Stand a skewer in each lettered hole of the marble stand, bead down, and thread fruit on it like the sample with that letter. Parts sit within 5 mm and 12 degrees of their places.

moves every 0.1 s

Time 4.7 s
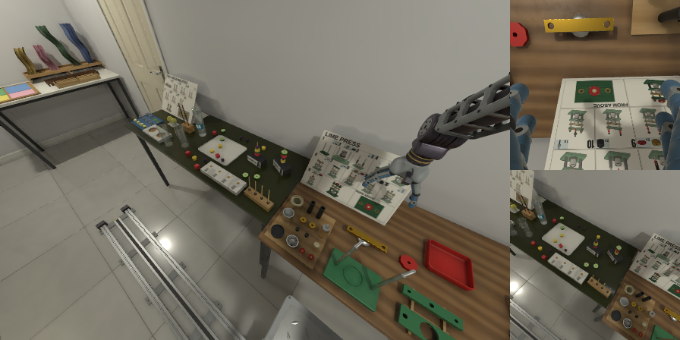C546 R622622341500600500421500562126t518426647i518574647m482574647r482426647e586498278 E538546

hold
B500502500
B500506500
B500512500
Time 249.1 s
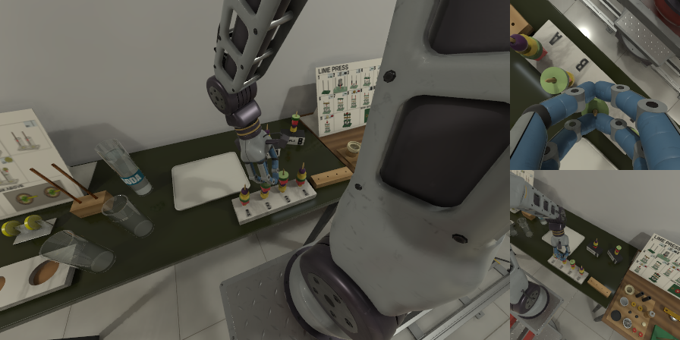C548 R510594324534593485460500409000t518495647i518506647m482505645r482495646e525467280 E479548

R499500501
R498500501
hold
hold
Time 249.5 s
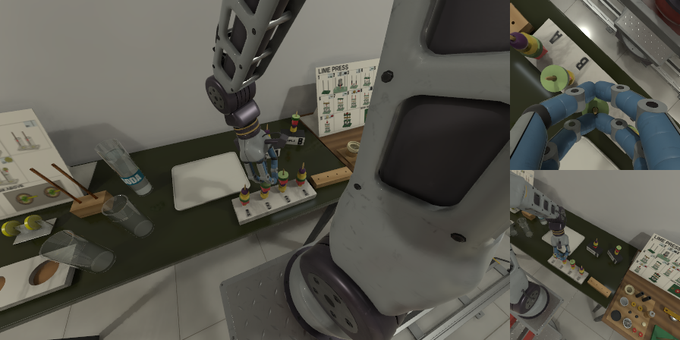C548 R509594325534593485460500409000t518495647i518506647m482506646r482495646e524467280 E479548

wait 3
R501500499
R502500498
R502500499
R502500499
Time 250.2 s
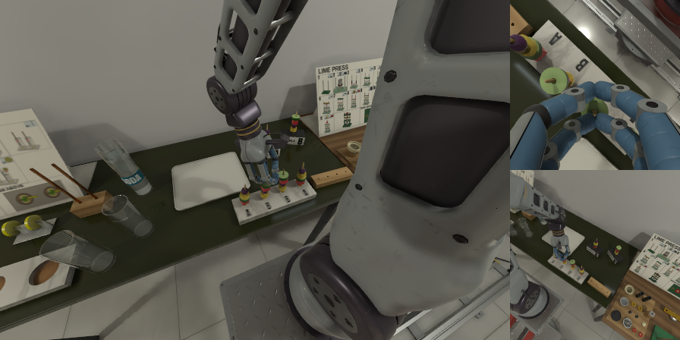C548 R510594324534593485460500409000t518495647i518506647m482506646r482495646e525467280 E479548

R501500500
hold
hold
hold
R499500501
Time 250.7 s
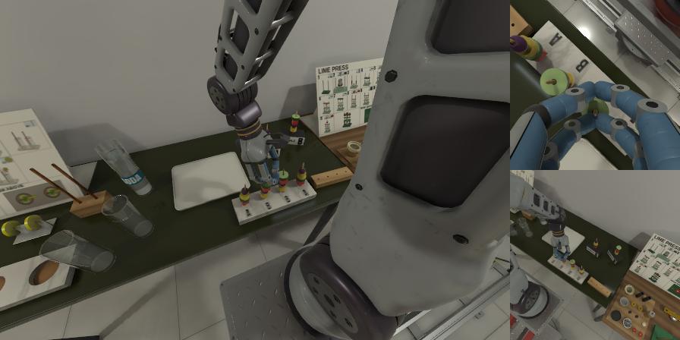C548 R510594324534593485460500409000t518495647i518506647m482506646r482495646e525467280 E479548

R498500502
R498500501
hold
hold
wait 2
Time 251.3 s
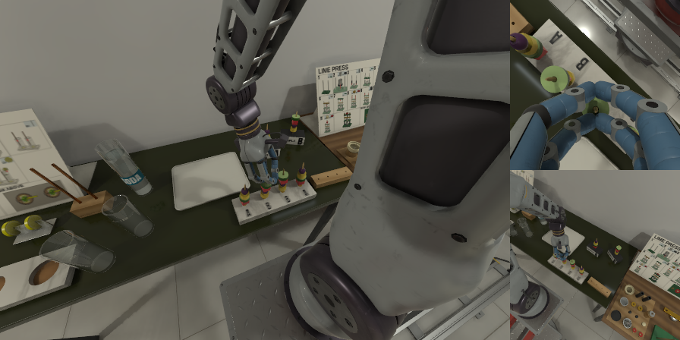C548 R510594325534593485460500409000t518495647i518506647m482506646r482495646e524467280 E479548

R500493500
R500485499
R500476500
R502471502
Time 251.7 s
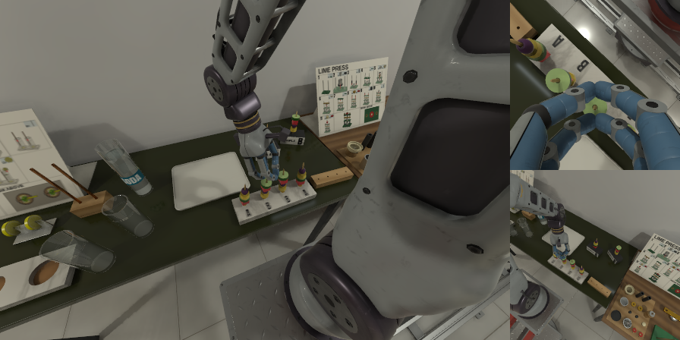C548 R510588325534593485460500408000t518495647i518506647m482506646r482495646e527466276 E479548

R510477505
R518489509
R525504515
R528516517
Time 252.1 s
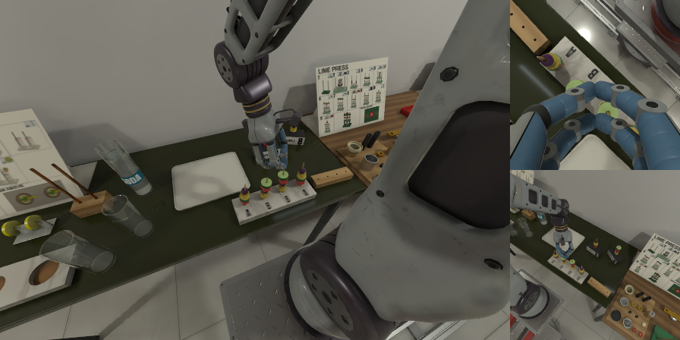C548 R515582328534593485460500409000t518495647i518506647m482506646r482495646e531465273 E479548

R521525514
R512526508
R504520503
R501512500
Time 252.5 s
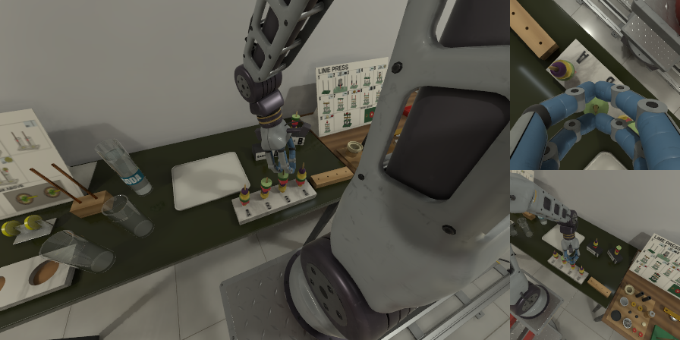C548 R523592332534593484459499409000t518495647i518506647m482506646r482495646e528467282 E479548

R500506500
hold
hold
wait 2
R503500499
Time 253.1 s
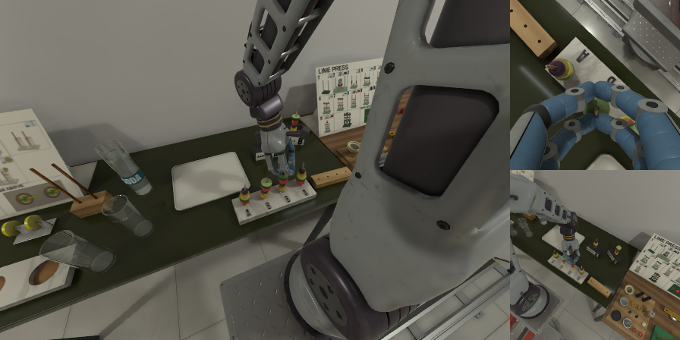C548 R523594332534593485460500409000t518495647i518506647m482506646r482495646e528467283 E479548

R505500498
R506499497
R506499497
R505500497
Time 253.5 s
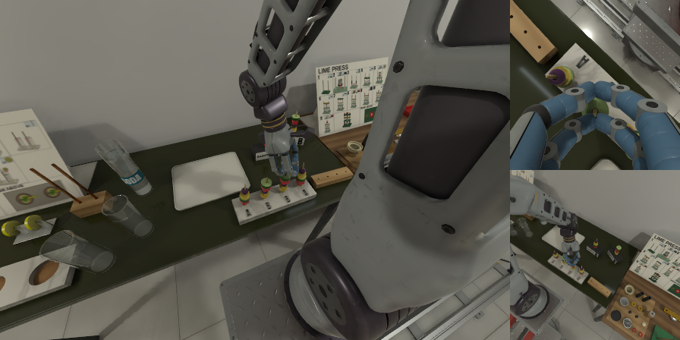C548 R526594331534593485460500409000t518495647i518506647m482505645r482495646e529467281 E479548

R504501498
R502500499
hold
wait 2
R499499500
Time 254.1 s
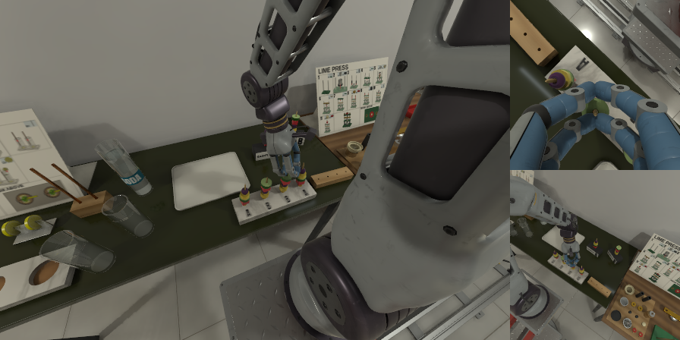C548 R526594331534593485460500409000t518495647i518506647m482505645r482495646e529466280 E479548

R498499501
hold
hold
hold
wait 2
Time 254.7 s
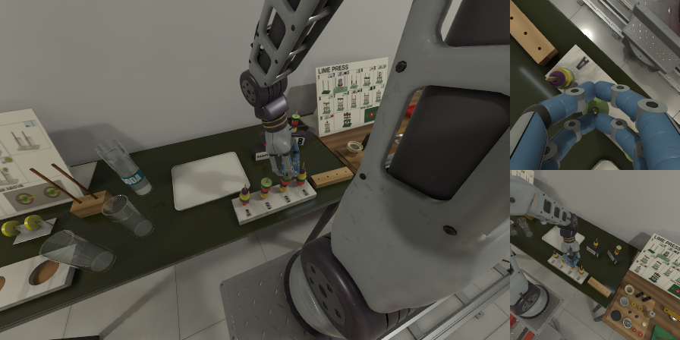C548 R526593331534593485460500409000t518495647i518506647m482506646r482495646e529466281 E479548

R499494500
R500488501
R503479502
R507475505
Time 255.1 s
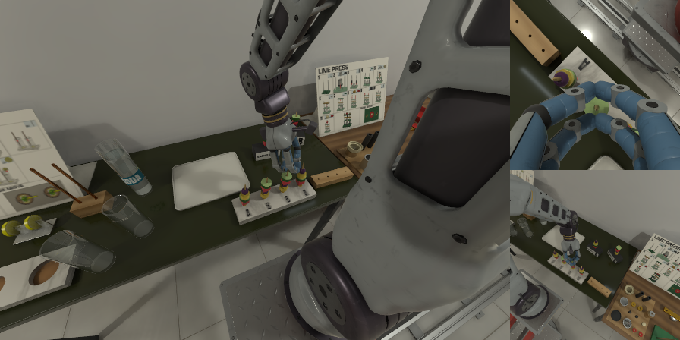C548 R526590331534593485460500409000t518495647i518506647m482506646r482495646e531466277 E479548

R516480510
R524491515
R525504513
R522515510
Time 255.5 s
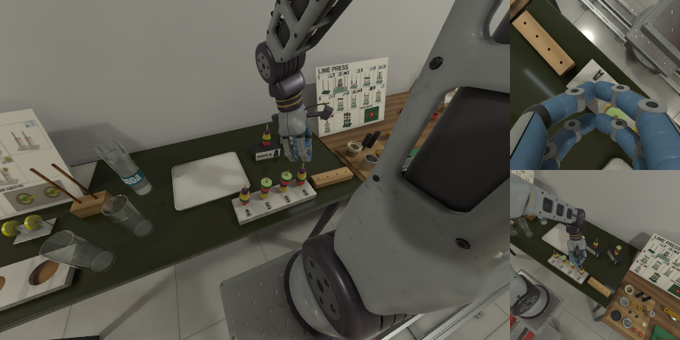C548 R535584336534593485459500409000t518495647i518506647m482506646r482495646e533465276 E479548

R515521507
R507522504
R502517502
R500510501
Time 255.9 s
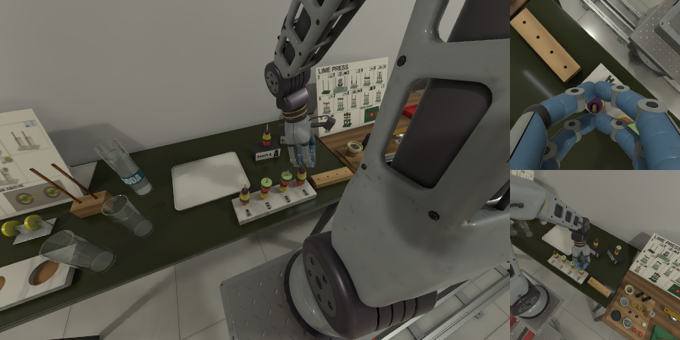C548 R539592338534593484460499409000t518495647i518506647m482506646r482495646e532467284 E479548

R500504501
hold
R500500500
hold
hold
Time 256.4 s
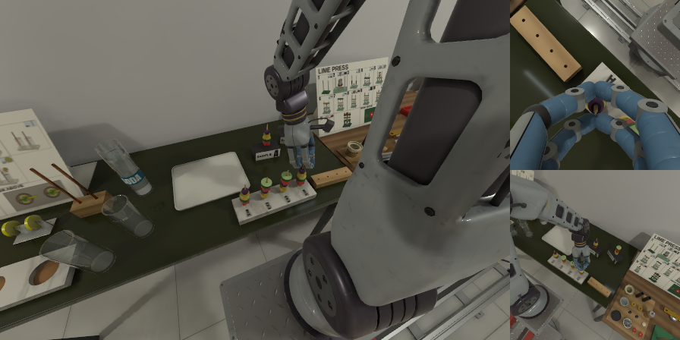C548 R539594339534593485460500409000t518495647i518506647m482506646r482495646e532467284 E479548

R503499499
R506499498
R507499498
R506500498
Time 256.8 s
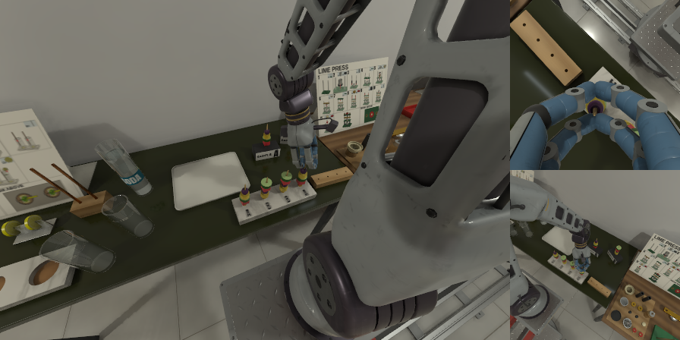C548 R541593338534593485460500409000t518495647i518506647m482505645r482496645e533467284 E479548

R505500498
R504500498
hold
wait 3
R499500500
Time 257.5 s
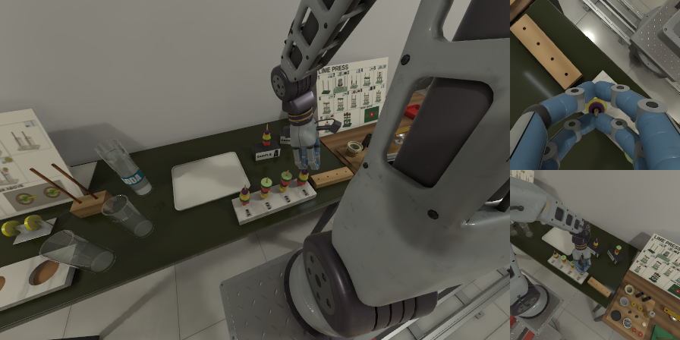C548 R543593337534593485460500409000t518495647i518506647m482506646r482495646e533467283 E479548

R498500500
hold
hold
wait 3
R502500500
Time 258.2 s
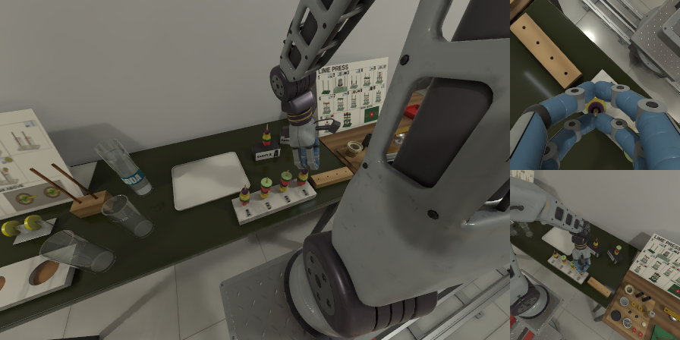C548 R542593337534593485460500409000t518495647i518506647m482506646r482495646e533467283 E479548

R503500499
R503500499
hold
hold
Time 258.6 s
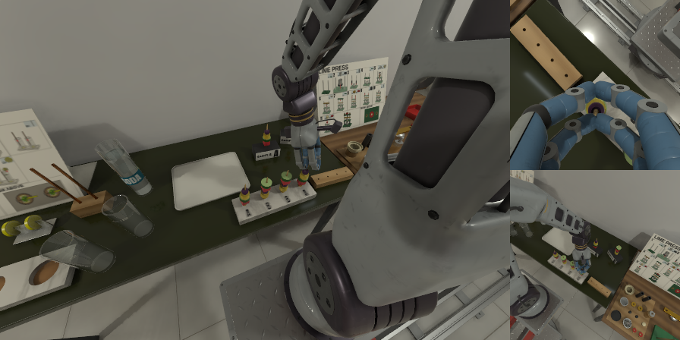C548 R543593337534593485460500409000t518495647i518506647m482505645r482495646e534467282 E479548

hold
R499500501
hold
R499501501
R498501500
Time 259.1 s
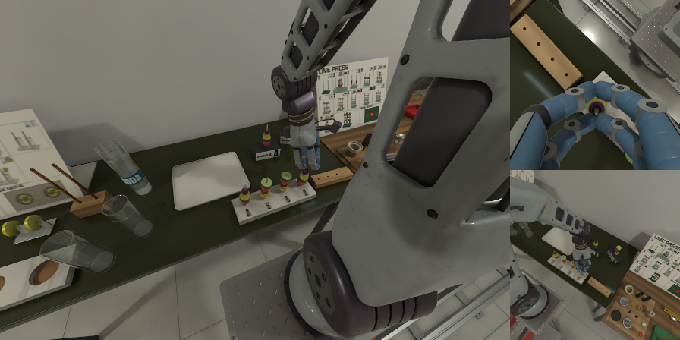C548 R543593337534593485460500409000t518495647i518506647m482506646r482495646e533467283 E479548

hold
hold
hold
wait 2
R500493500t500509496i500486493m500490495r500510495
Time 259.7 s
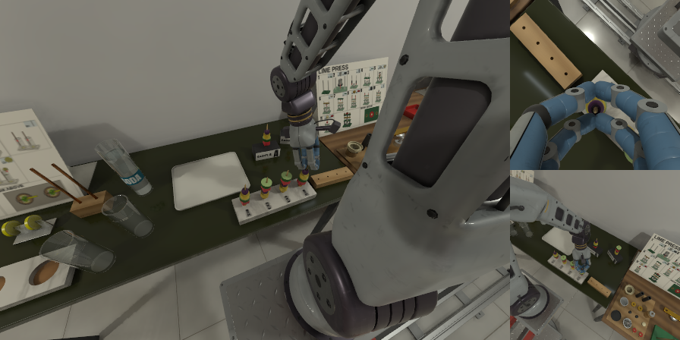C548 R542594337534593485460500409000t518495647i518506647m482506646r482495646e533467283 E479548

R500485500t500498498i500498497m500501498r500499498
R500473500t500486500i500512499m500513501r500487500
R500465502t500483500i500517500m500517501r500483501
R504466512
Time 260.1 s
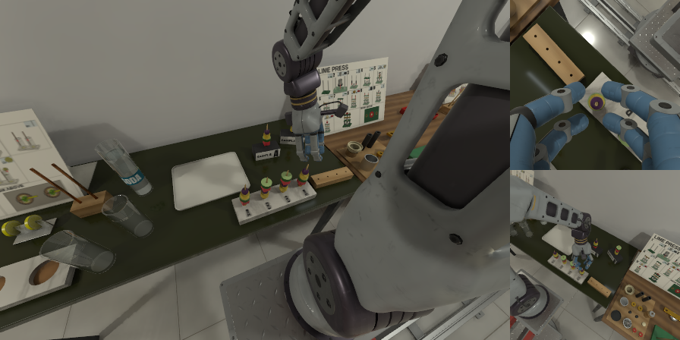C548 R542581338534593485460500408021t518481647i518518646m482518646r482482646e535465275 E479548

R509474522
R512482526
R512488524
R509494518
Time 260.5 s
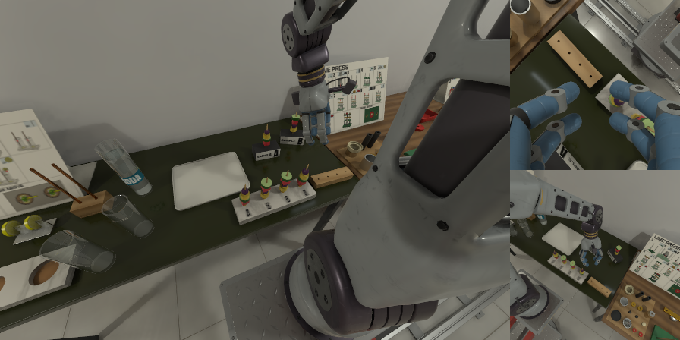C548 R547574349534593485459500409030t518477647i518523647m482523646r482477647e535466278 E479548

R506497512
R503499506
hold
R500499500
hold
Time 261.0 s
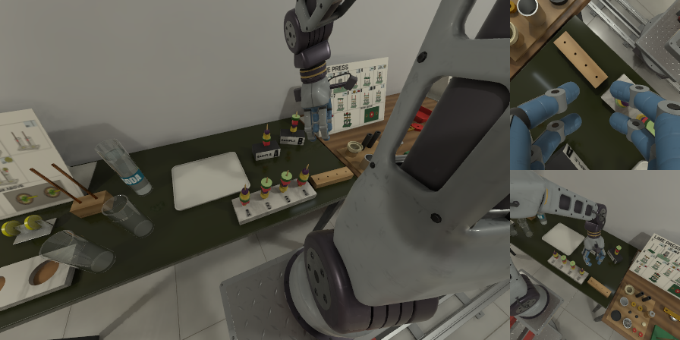C548 R548573351534593485460500409030t518477647i518523647m482523646r482477647e536466280 E479548

hold
hold
R498497499t500503500i500496500m500497500r500504500
R496494497t500505500i500495500m500496500r500505500
R490497492t500505500i500495500m500496500r500505500
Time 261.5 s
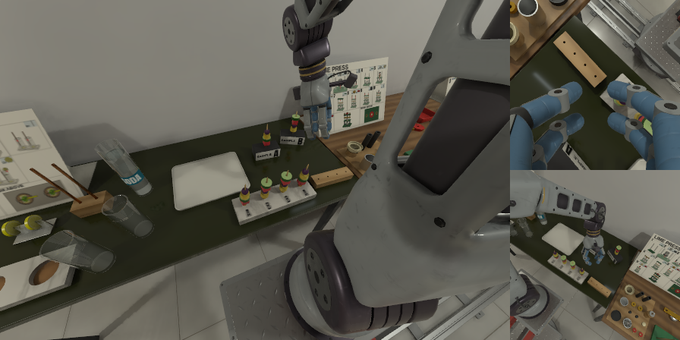C548 R547572350534593485460500409023t518481647i518519647m482520646r482481647e535466279 E479548

R484504486t500505500i500495500m500496500r500505500
R475510479t500505500i500495500m500496500r500505500
R468513474t500505500i500495500m500496500r500505500
R466515471t500505500i500495500m500496500r500505500
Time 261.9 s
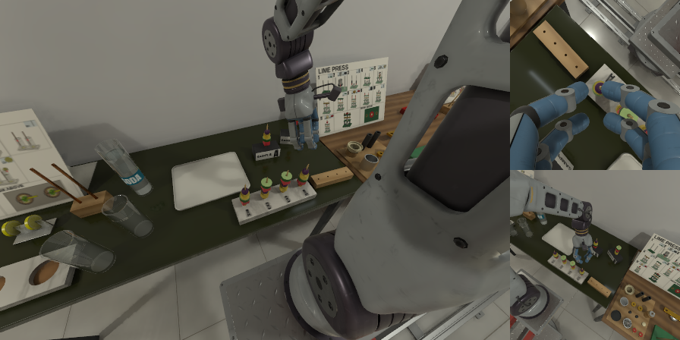C548 R537575342534593485460500408012t518487647i518514647m482516646r482486647e534465274 E479548

R467516469t500505500i500495500m500496500r500505500
R466515468t500505500i500494500m500496500r500505500
R466515468t500505500i500494500m500496500r500505500
R469517472t500505500i500494500m500496500r500505500
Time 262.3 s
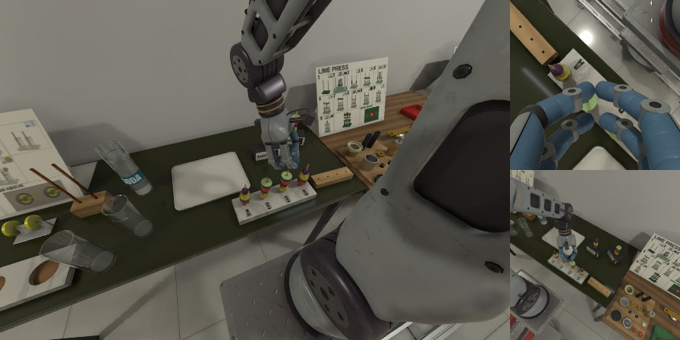C548 R521583327535593485460501408000t518493647i518508647m482511646r482492647e533465271 E479548

R475519478m500496500r500505500
R485522487m500496500
R494522495m500495500
R499517498m500497500r500502499
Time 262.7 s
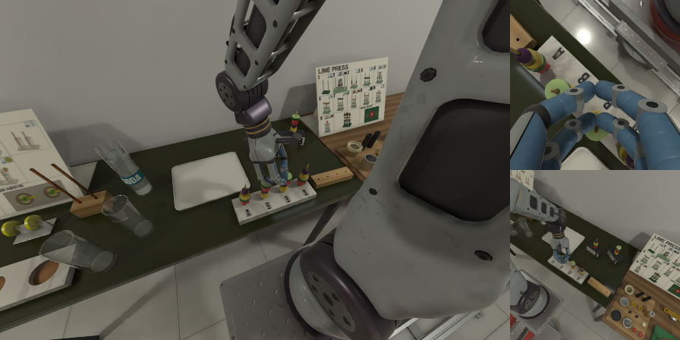C548 R516592322535593485460500408000t518494647i518507648m482508647r482494647e529466275 E479548

R501510499t500505498i500492497m500496498r500506497
R501505500t500507497i500489495m500492496r500510496
Rt500510495i500485493m500489494r500513494
Rm500488494
Rt500510495i500485492r500513493
Rt500511495i500483492m500487494r500514493
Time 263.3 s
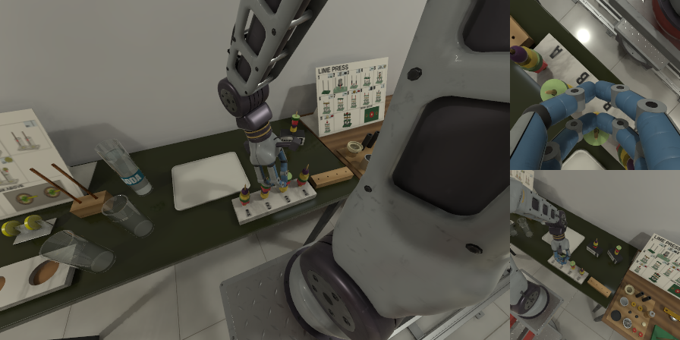C548 R516594322534593485460500409000t518495647i518506647m482507646r482496646e528466277 E479548

Ri500483491m500486493r500515492
hold
Ri500483492m500487494r500514493
Rm500486494
R499500501
R496500503500499500500i500484492m500487494
R494499505t500510495
R494499505
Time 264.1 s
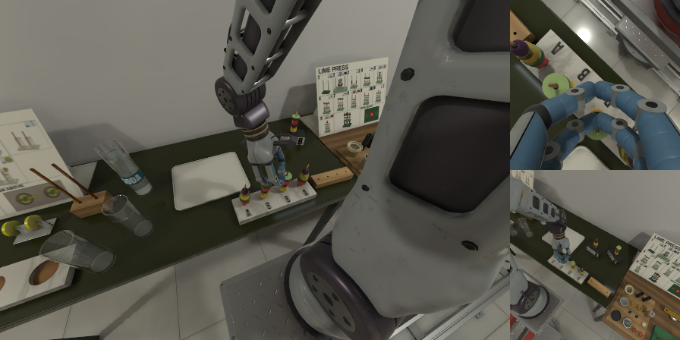C548 R514593323534593485460500408000t518495647i518506647m482506646r482498646e527466278 E479548

R494500503r500512494
R494500502
R496500502r500513493
R498500501t500511495
